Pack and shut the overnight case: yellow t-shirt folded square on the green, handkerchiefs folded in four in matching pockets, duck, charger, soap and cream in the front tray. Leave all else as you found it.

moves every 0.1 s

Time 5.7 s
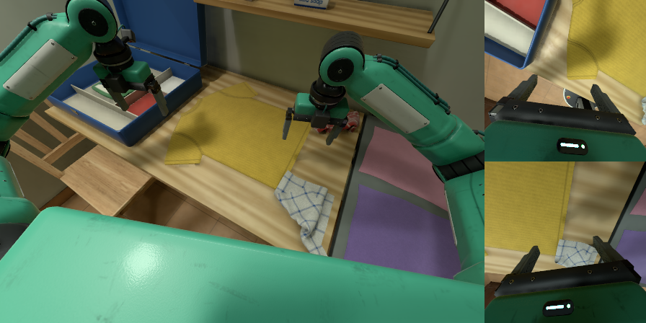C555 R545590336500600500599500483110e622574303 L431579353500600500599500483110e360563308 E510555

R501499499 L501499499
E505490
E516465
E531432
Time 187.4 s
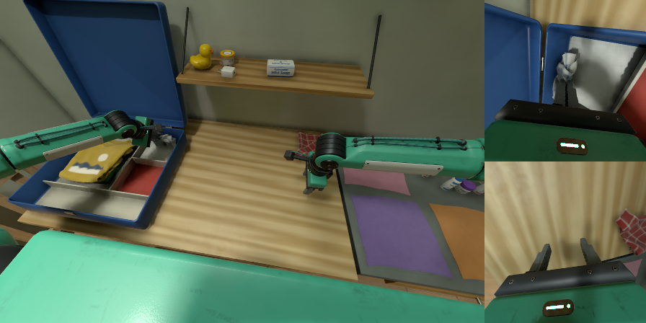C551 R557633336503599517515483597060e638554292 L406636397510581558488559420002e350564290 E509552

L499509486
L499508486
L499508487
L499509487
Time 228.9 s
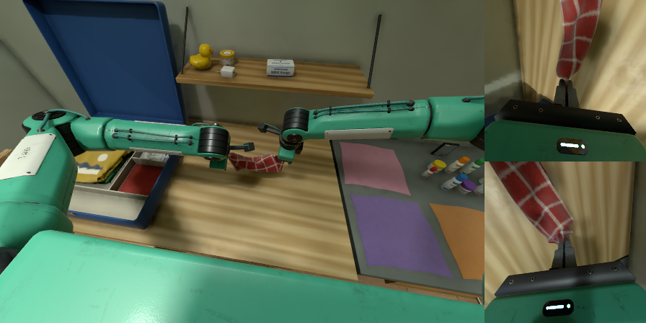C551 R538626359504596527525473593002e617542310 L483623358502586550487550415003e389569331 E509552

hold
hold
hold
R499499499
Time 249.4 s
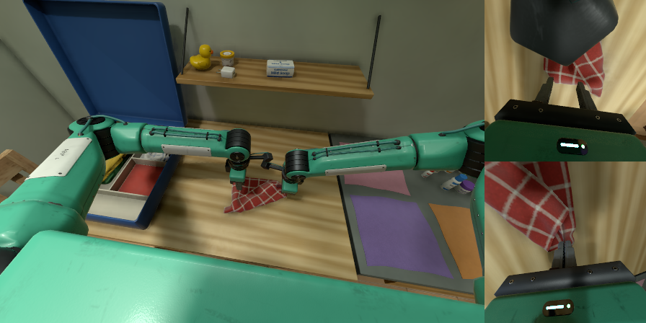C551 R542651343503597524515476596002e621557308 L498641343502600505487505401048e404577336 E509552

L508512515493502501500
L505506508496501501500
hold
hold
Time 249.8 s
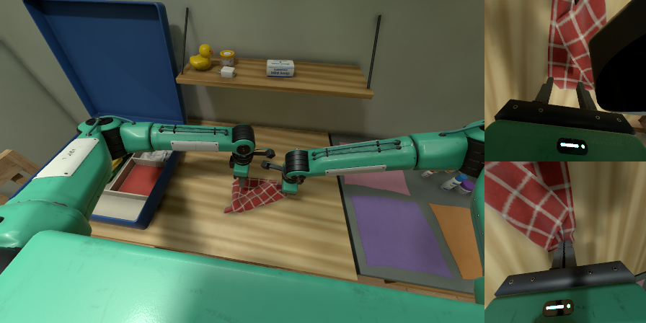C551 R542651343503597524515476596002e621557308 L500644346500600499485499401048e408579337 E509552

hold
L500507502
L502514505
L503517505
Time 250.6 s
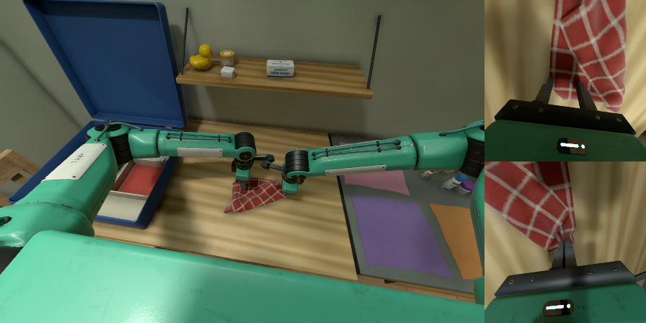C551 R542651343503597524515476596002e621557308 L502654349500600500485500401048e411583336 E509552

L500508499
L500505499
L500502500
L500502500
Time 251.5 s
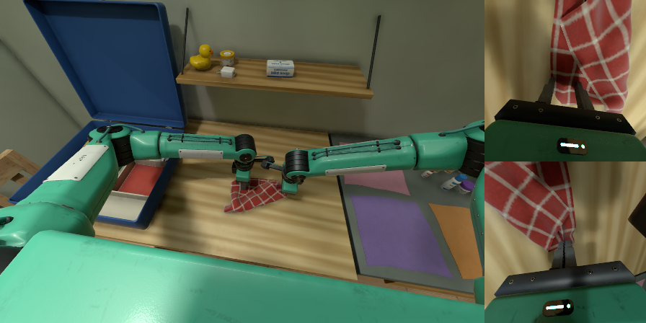C551 R542651344503597524515476596002e621557308 L502656349500600500485500401041e411585336 E509552

hold
L499502499500500500495
hold
L499502499500500500496
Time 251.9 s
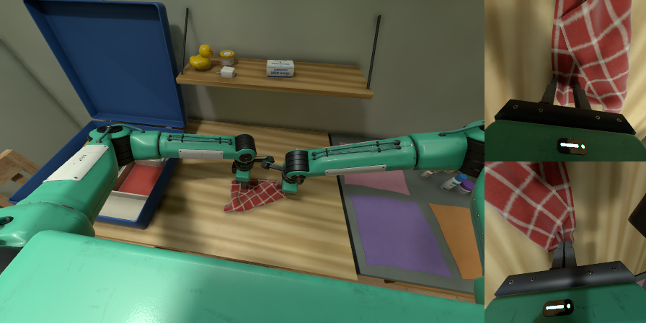C551 R542651344503597524515476596002e621557308 L502656349500600500485500401033e411585336 E509552

hold
L499502499500500500495
hold
L500502498500500500496
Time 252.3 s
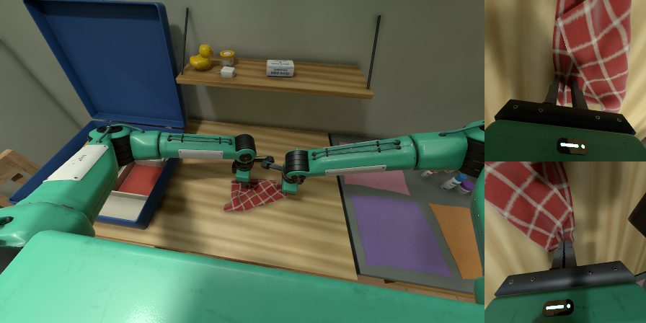C551 R542651344503597524515476596002e621557308 L502656349500600500485500401024e411585336 E509552

hold
hold
L499502499500500500495
hold
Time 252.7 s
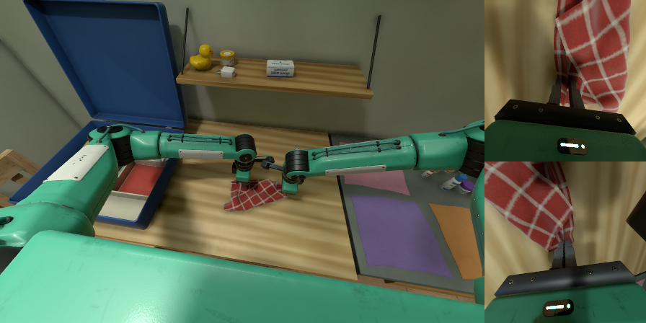C551 R542651343503597524515476596002e621557308 L502656349500600500485500401016e411585336 E509552

L499502499500500500496
hold
L499502499500500500497
hold
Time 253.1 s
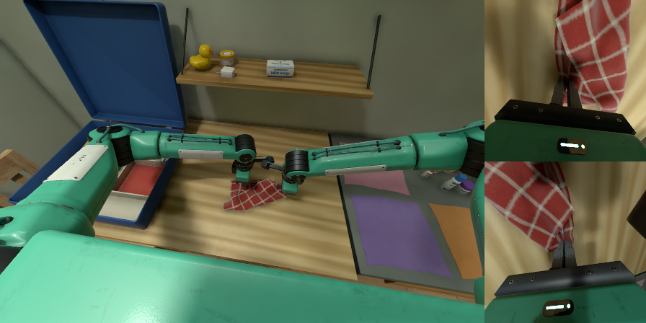C551 R542651344503597524515475596002e621557308 L502656349500600500485501401009e411585336 E509552

L499502499500500500497
hold
L499502499500500500506
hold
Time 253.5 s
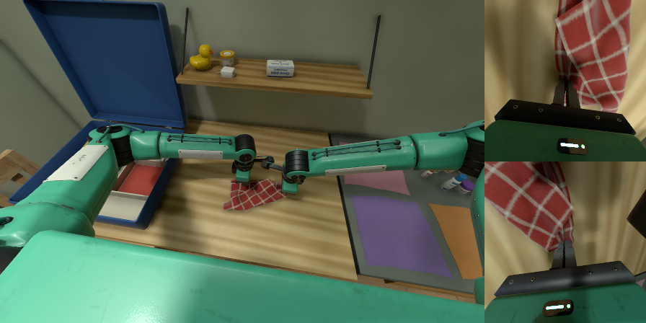C551 R542651344503597524515475596002e621557308 L502656349501600501485501401008e411585336 E509552

L500502499500500500497
hold
L499502499500500500505
hold
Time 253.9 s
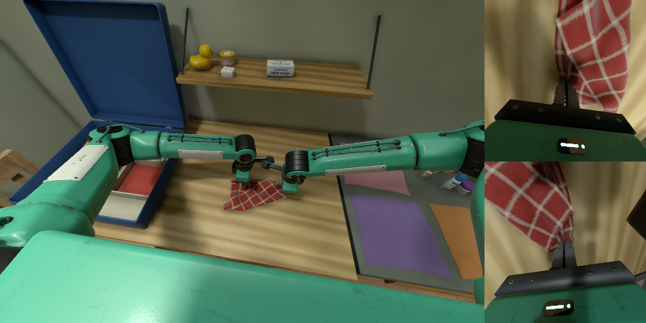C551 R542651344503597524515475596002e621557308 L502656349501600501485501401004e411585336 E509552

L500502499500500500495
hold
hold
hold
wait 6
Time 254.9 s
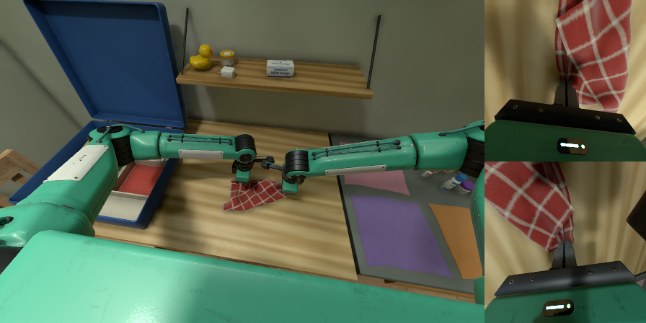C551 R542651344503597524515475596002e621557308 L502656349500600501485501401002e411585336 E509552

R500493499495500500500e498493502 L499488499
R501486500490500501500e498488502 L498474499
R500478500491500502500e501484500 L498465499501500500500e495482505
R499474498494500501500 L498464498502500500500e496481505
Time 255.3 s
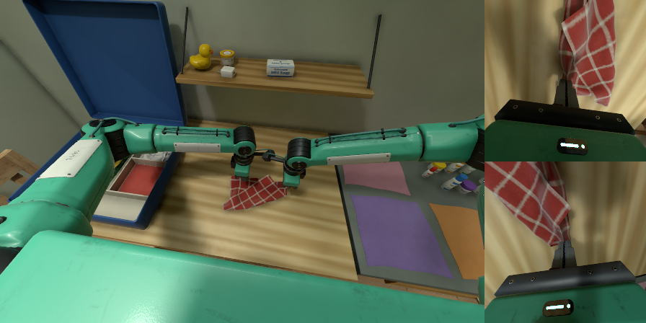C551 R542646343502599515515485598002e621552308 L501647349501600501485501401002e409580336 E509552

R499469499496500500500 L498463500503500500500e496481504
R500467499496500500500 L498465500503500500500e495484503
R500464499497500501500 L498464501503500499500e496483503
R500463498497500501500 L498464501e497483503
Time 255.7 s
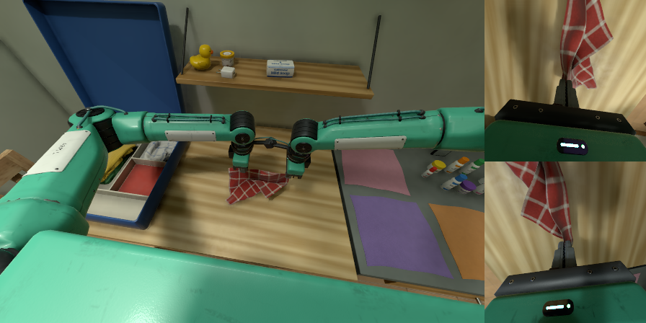C551 R542632343501600509515491598002e622545306 L501632349502600506485506401002e407572338 E509552

R499462501497500500500 L498462502e500480504
R500463504496500500500 L498462503499500501500
R500464506496500500500 L498463506497500501500
R501464508497500501500 L499464508497500501500
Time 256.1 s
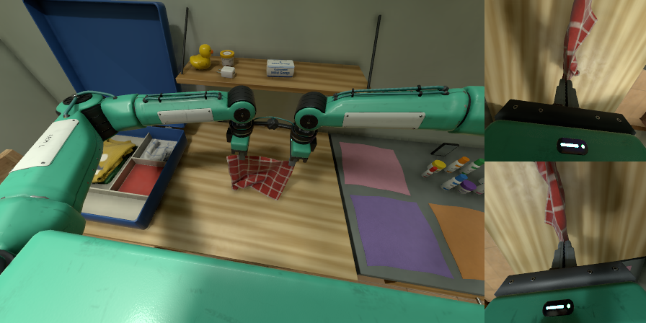C551 R542614346500600504515496599002e623537305 L500613352501600503485503401002e407564340 E509552

R501467508497500501500 L500467509497500500500
R500472507497500500500 L500473507497500500500
R499483504 L499484504
Re498496501
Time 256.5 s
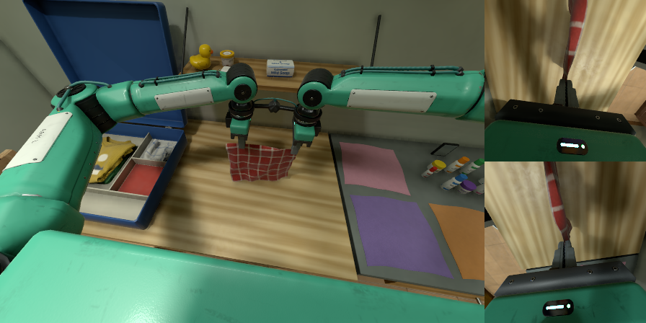C551 R542604348500600500515500599002e623532305 L500604355501600500485500401002e408559340 E509552

hold
hold
hold
L500499499
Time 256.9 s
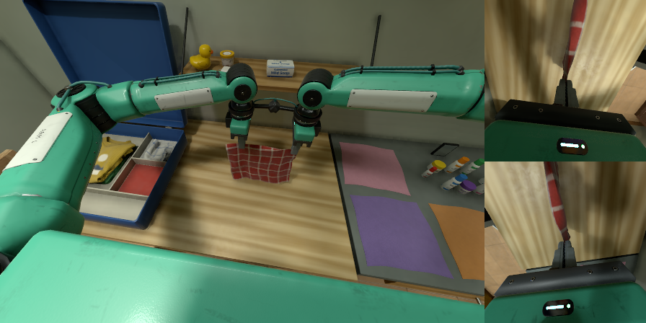C551 R542605348500600501515499599002e622532304 L499605355501600500485500401002e408559340 E509552

hold
hold
hold
hold
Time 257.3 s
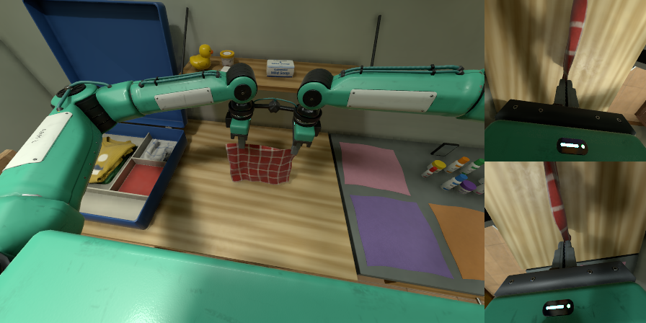C551 R542605348500600501515500599002e622532305 L500605355501600500485500401002e408559340 E509552

hold
hold
hold
hold
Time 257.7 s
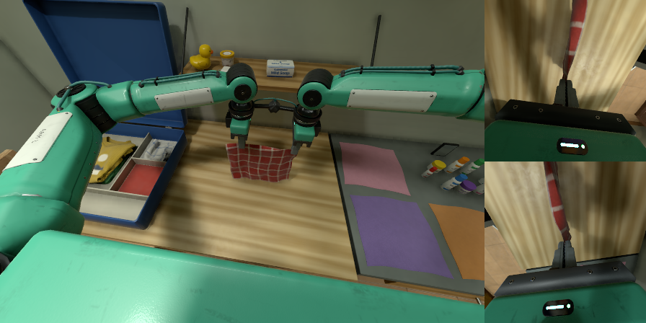C551 R542605348500600501515500599002e622532304 L500605355501600500485500401002e408559340 E509552

hold
hold
hold
hold
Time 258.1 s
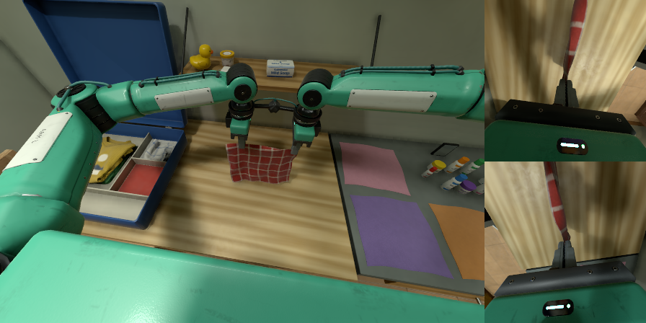C551 R542605348500600501515500599002e622532305 L500605355501600500485500401002e408559340 E509552

hold
hold
hold
hold
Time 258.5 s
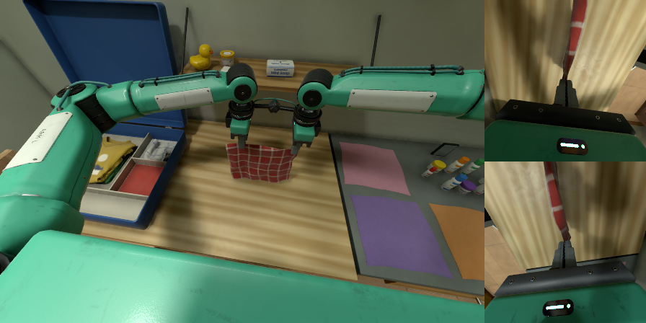C551 R542605348500600501515500599002e622532305 L500605355501600500485500401002e408559340 E509552

hold
hold
hold
hold
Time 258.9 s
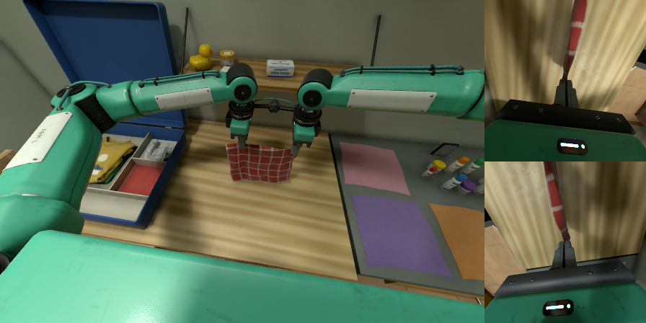C551 R542605348500600501515500599002e622532305 L500605355501600500485500401002e408559340 E509552

hold
hold
hold
hold
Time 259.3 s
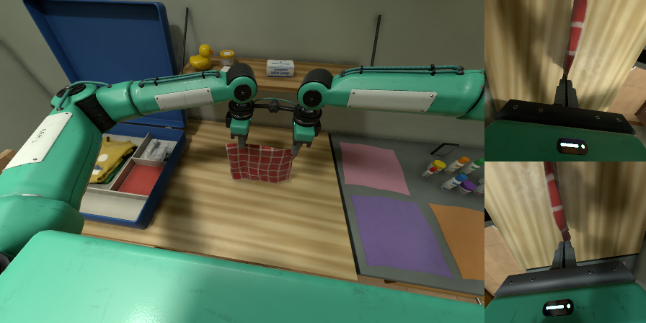C551 R542605348500600501515500599002e622532305 L500605355501600500485500401002e408559340 E509552

hold
R500510497502500500500 L500509497502500500500
R499519495503500500500 L499519495503500500500
R498520490504500500500 L498519490504500499500
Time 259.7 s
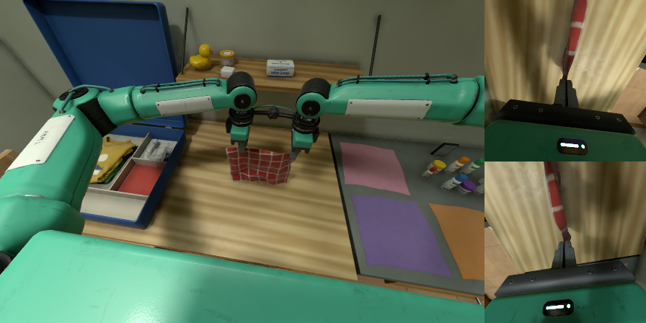C551 R542610347500600503515497599002e623534305 L499610353501600503485503401002e407561340 E509552

R497514486505500499500 L497514486505500499500
R496511480506500499500 L497511481506500499500
R495510478506500499500e502501499 L497511478506500499500
R496511478505500499500e500500500 L497512478505500499500
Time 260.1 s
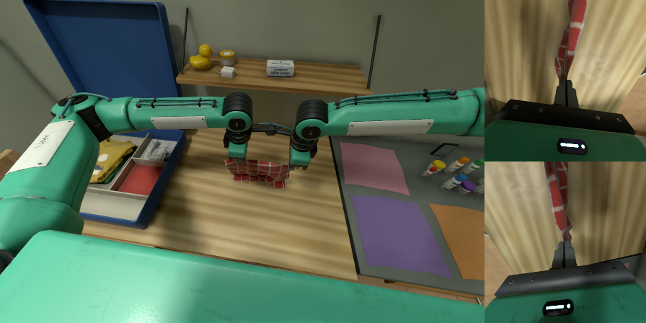C551 R540616339501599512515488598002e624535304 L498615345502599512485512402002e404564339 E509552

R496512480504500499500 L497512480505500499500
R497513481504500499500 L498512481505500500500
R497514481505500500500 L498512480505500500500
R497513481505500500500 L498513480505500499500e499507498
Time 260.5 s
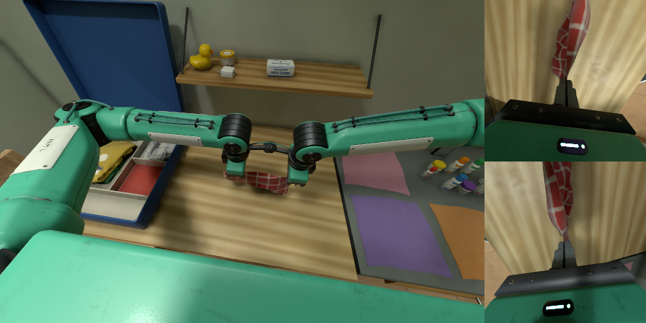C551 R539621331502598519515481597002e624537304 L497621337503598519485519403002e404567338 E509552

R498514481505500499500 L497514481505500499500e499507498
R497515482505500499500 L497515482505500499500
R497515482506500499500 L498515483505500499500
R498515482506500499500 L498514484505500499500
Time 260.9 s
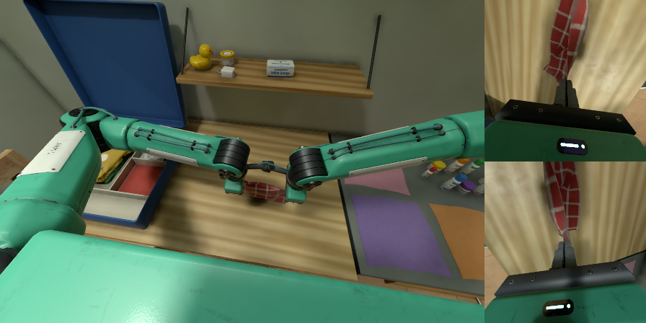C551 R538628324504596527515473595002e623542306 L496628330505596526486527405002e404572337 E509552

R498515482505500499500 L497515483505500500500
R497515482505500499500 L496516482505500500500
R496516483506500499500 L497516482506500499500
R497517483506500499500 L497516482506500499500
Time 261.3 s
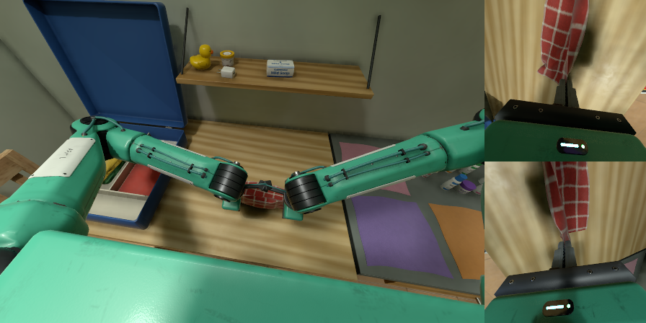C551 R537635317505594535515465593002e620549309 L495635323506594534486535407002e405577336 E509552

R497518482506500499500e488519508 L497517482506500499500e503509499
R498516483506500499500 L497516483506500499500e504514497
R498513485505500499500 L497514485505500499500
R498507490503500499500 L498508491503500500500
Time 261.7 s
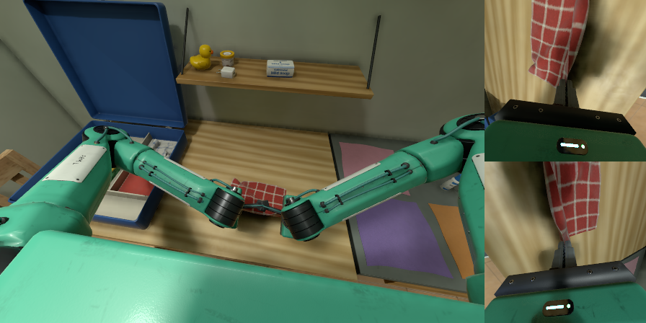C551 R536642311506591541514459590002e615557312 L494641317507591541487541410002e407584335 E509552

hold
R500500499 L500500499
hold
hold
hold
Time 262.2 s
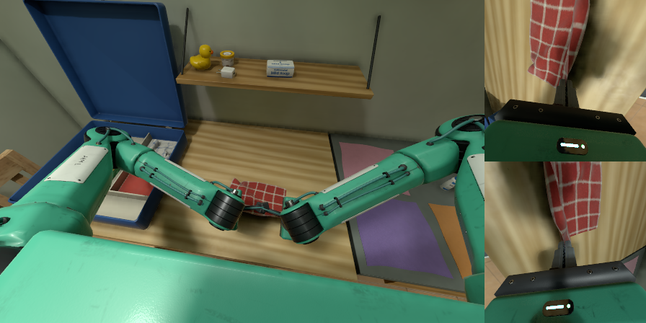C551 R536642310506591542514458589002e614559312 L494642316507591541487542410002e408585334 E509552

R500499501505501500500 L501499502505501499500
R501499503509501499500 L502498505509501498500
R501498504511501498500 L502498506511501498500
R501497505511502498500 L502498506511502498500
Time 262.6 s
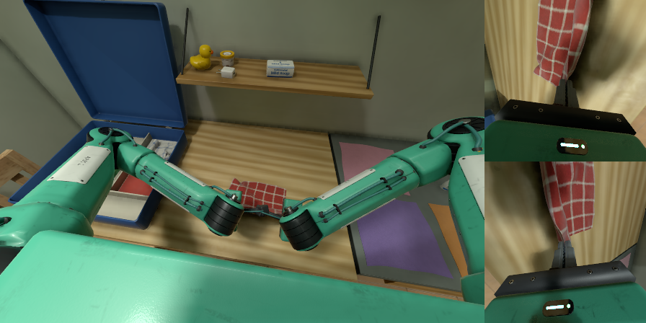C551 R536642311508585551515448584002e612561313 L494642318509586551486552415002e409586335 E509552

R501498505511502498500 L502499507511502498500
R501499505511501498500e488505506 L501499509511501498500
R501500507510502498500e488506505 L502500510510501498500
R501501510510503498500e489508504 L503501513510502498500
